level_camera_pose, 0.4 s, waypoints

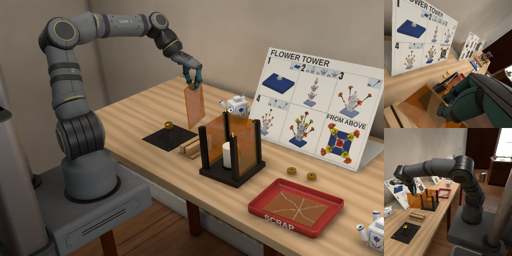R -50 564 1398, 0 100 1, 85 0 -52, 0, tips 12 30 105, 20 42 105, 4 42 106. Base. Camera 793, -4 45 89, 100 10 0
R488641600500600501585500448000t500500500i500500500m500500500 B500500500

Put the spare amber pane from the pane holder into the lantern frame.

R491628592501600503598499479000t501514495i499497498m500494497
